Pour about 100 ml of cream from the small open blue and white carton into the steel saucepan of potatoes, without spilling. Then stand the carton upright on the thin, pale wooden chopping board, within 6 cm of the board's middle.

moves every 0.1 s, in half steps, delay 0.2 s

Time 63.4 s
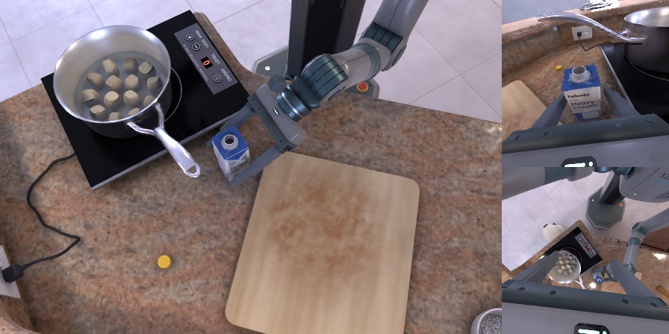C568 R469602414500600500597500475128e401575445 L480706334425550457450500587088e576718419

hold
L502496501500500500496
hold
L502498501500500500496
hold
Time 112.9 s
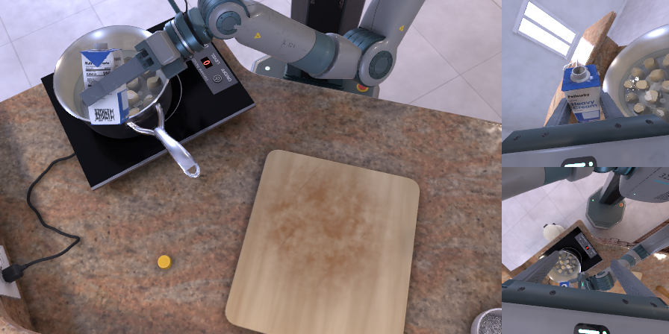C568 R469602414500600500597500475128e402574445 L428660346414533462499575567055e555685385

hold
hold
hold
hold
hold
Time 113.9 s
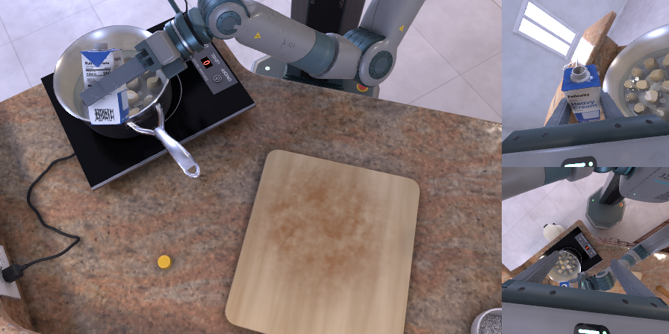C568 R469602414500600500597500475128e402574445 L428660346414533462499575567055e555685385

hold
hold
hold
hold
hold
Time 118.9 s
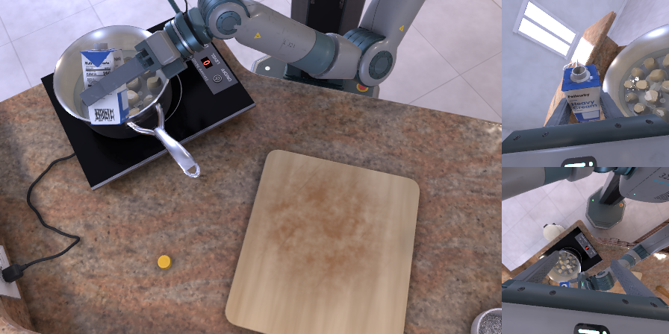C568 R469602414500600500597500475128e402574445 L428660346414533462499575567055e555685385

hold
hold
hold
hold
hold
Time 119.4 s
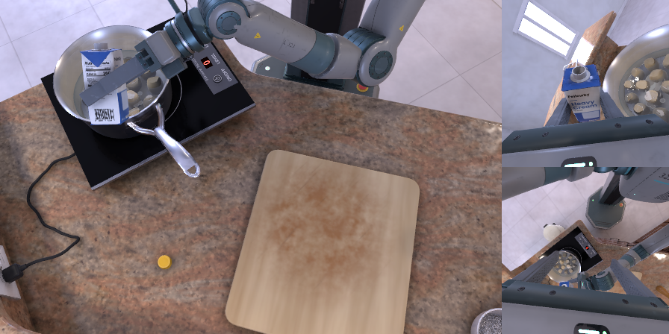C568 R469602414500600500597500475128e402574445 L428660346414533462499575567055e555685385

hold
hold
hold
hold
hold
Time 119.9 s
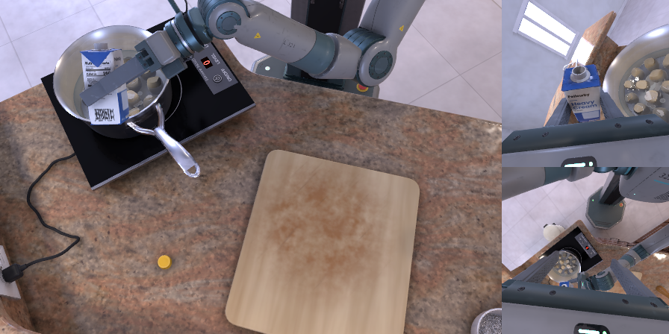C568 R469602414500600500597500475128e402574445 L428660346414533462499575567055e555685385

hold
hold
hold
hold
hold
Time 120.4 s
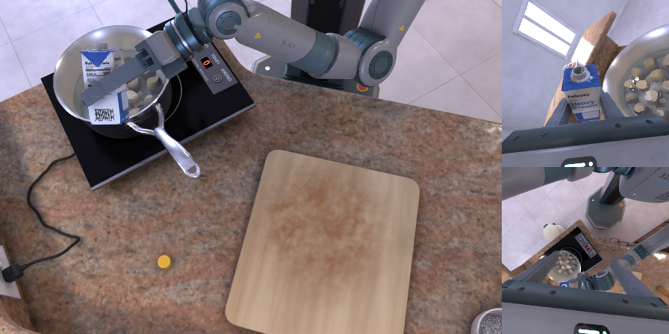C568 R469602414500600500597500475128e402574445 L428660346414533462499575567055e555685385

hold
hold
hold
hold
hold
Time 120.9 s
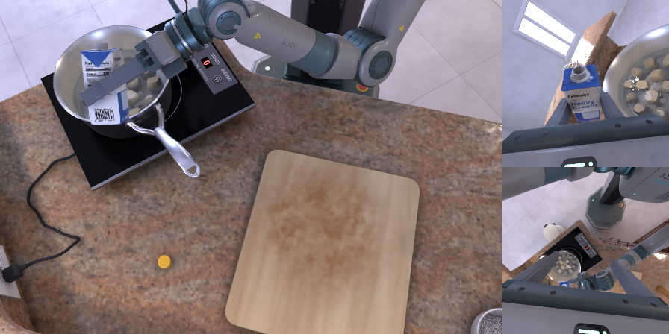C568 R469602414500600500597500475128e402574445 L428660346414533462499575567055e555685385

hold
hold
hold
hold
hold
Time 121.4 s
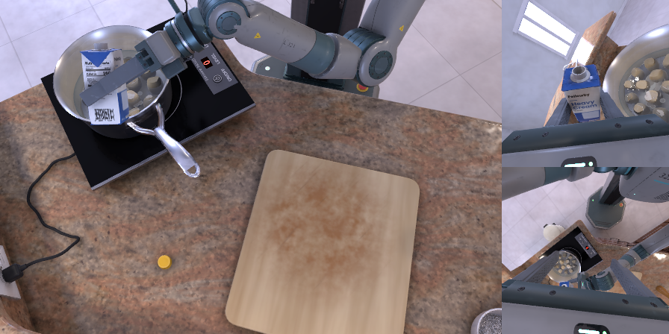C568 R469602414500600500597500475128e402574445 L428660346414533462499575567055e555685385

hold
hold
hold
hold
hold
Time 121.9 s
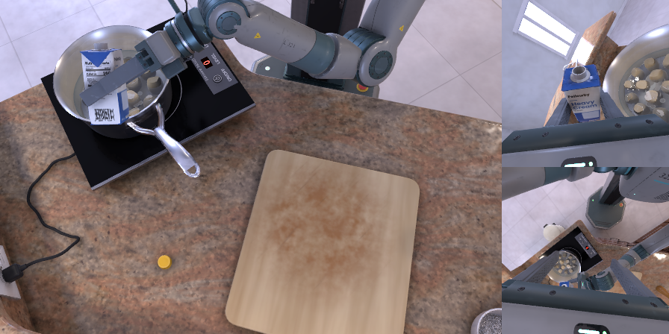C568 R469602414500600500597500475128e402574445 L428660346414533462499575567055e555685385

hold
hold
hold
hold
hold
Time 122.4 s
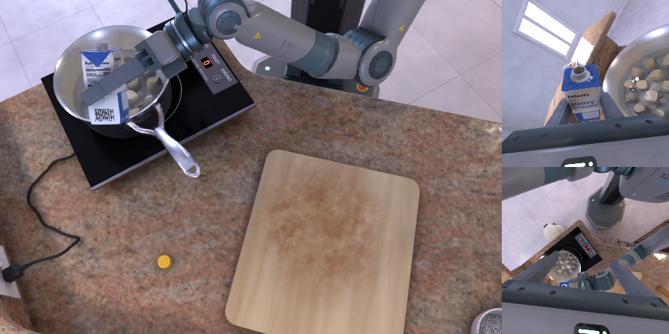C568 R469602414500600500597500475128e402574445 L428660346414533462499575567055e555685385

hold
hold
hold
hold
hold
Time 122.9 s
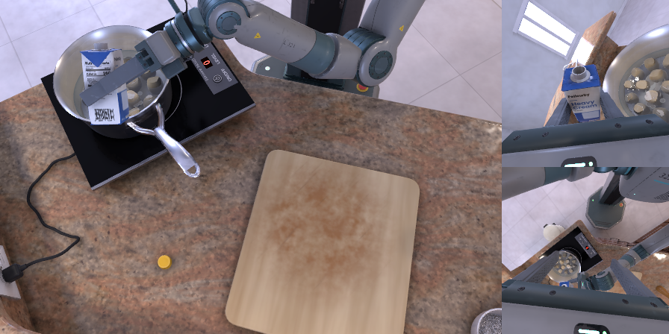C568 R469602414500600500597500475128e402574445 L428660346414533462499575567055e555685385

L503498503504500500500
L503498508513500501500
L504498515524500500500
L505498519535500500500
L508498523544500499500
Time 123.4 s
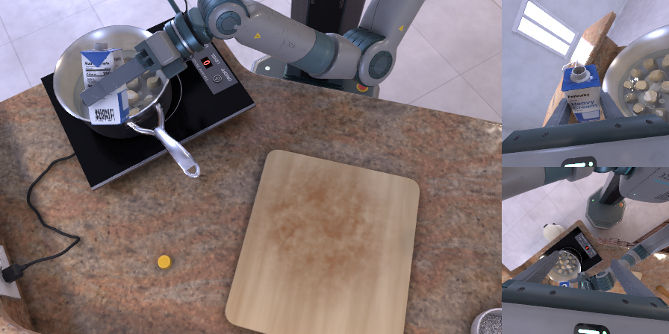C568 R469602414500600500597500475128e402574445 L428660347414534463499573568055e555685385

L515494520548500501500
L547484496544498499500e506488485
L583474468537498501500e534488467
L615464445532496501500e557488453
L628462435530496502500e565490450
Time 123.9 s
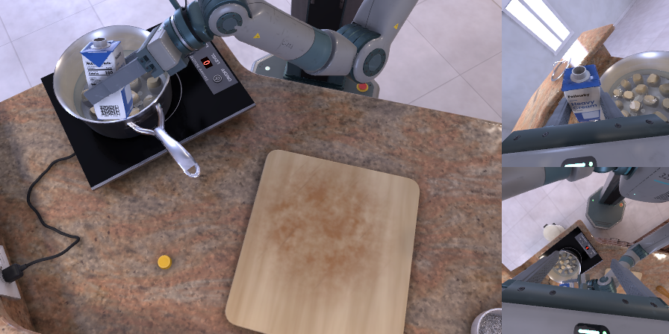C568 R468602415500600500597500475128e402574445 L430660350414543473499552586055e552684387

L632462431528492501500e564488452
L631464428528490501500e564488453
L632466426528486501500e563488460
L632470426530482502500e563490464
L635472423529478504500e564492469
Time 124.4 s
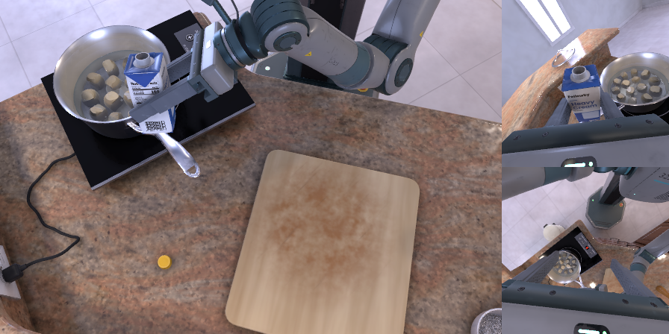C568 R469602414500600500597500475128e402575445 L453654338414547479495533594055e564683378

L637478420529472504500e564496473
L638482418528468506500e547506488
L638488418525462507500e530514500
L636496417524458506500e523520508
L633504414519454506500e509524515
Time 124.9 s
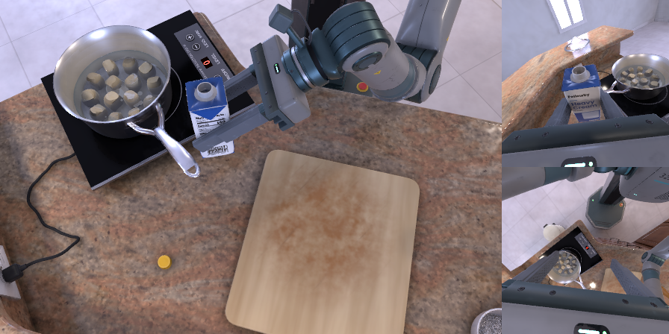C568 R469602414500600500597500475128e401575445 L479649322416549476480513597055e576682372

L628512409512450503500e493526521
L623520407506448502500e471530533
L614528412502446501500e463532541
L607538420500444500500e458534547
L595548432500444500500e458538552
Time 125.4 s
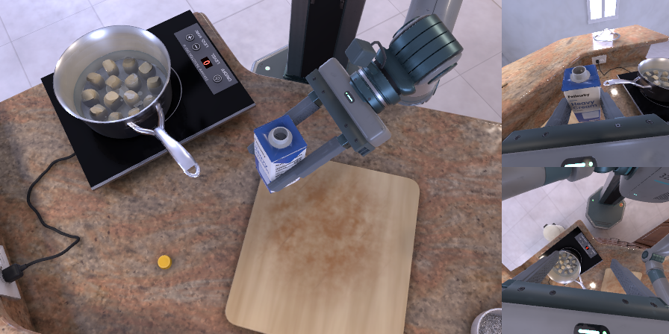C568 R469602414500600500597500475128e401575445 L504650305424550458452500588055e577687375

L586560441501444498500e468542554
L573572451501444498500e467546562
L564582458499446497500e453548573
L554604467498450499500
L545624476498458499500
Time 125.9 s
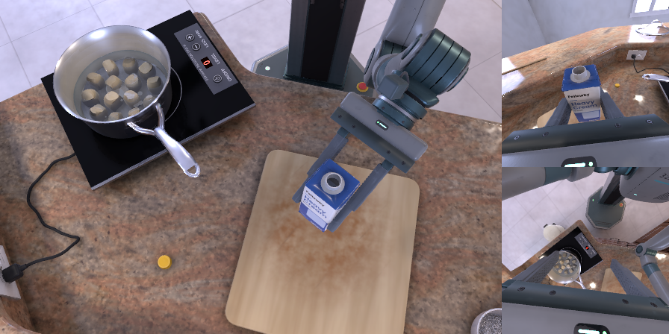C568 R469602415500600500597500475128e401575445 L522660291444550434424499565055e571694385

L535638485498468499500
L526640490e512558577
L516626494e521548562
L511608496e529538545
L504580500e527528529
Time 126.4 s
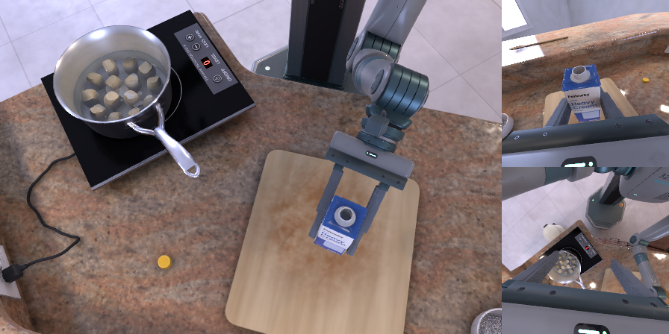C568 R469602415500600500597500475128e401575445 L530683286463550422410500543055e566706402

L502554501e526520516
L501530503500500500500e520510504
hold
hold
L503498503
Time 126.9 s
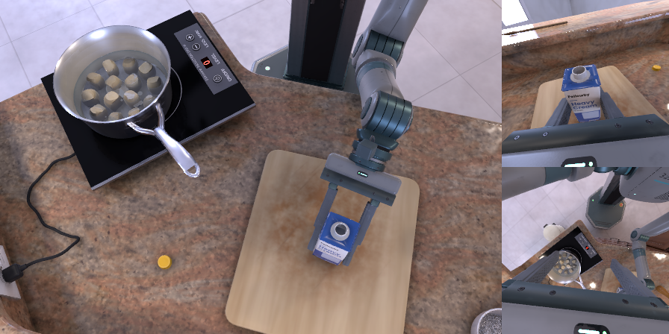C568 R469602414500600500597500475128e401575445 L531699285464550421409500541055e571712408

hold
hold
hold
hold
hold
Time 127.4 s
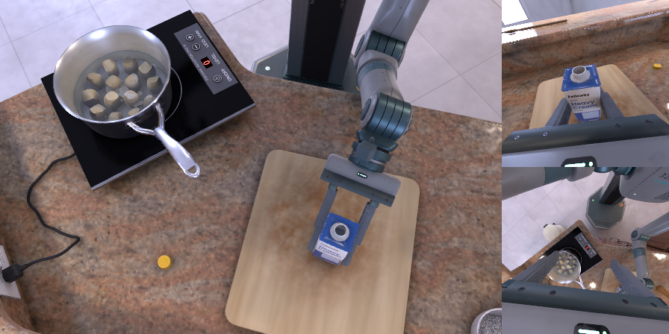C568 R469602414500600500597500475128e401575445 L531700285464550421409500541055e572712408

hold
hold
L502500501
L502504501
L502506501
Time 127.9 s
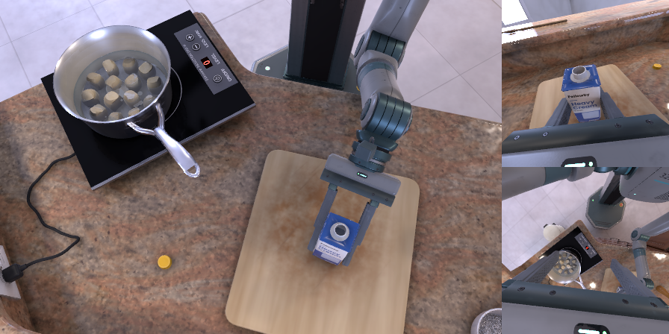C568 R469602414500600500597500475128e401575445 L531700285464550421409500541055e572712408

L502508501
L502508501
L502508501
L501510503
L503498503
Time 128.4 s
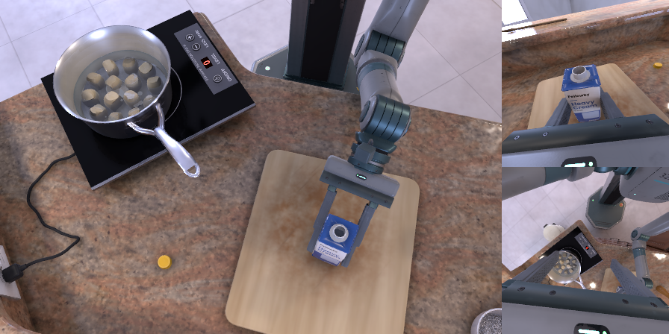C568 R469602414500600500597500475128e401575445 L531702285464550421409500541055e572712409

hold
hold
hold
hold
hold
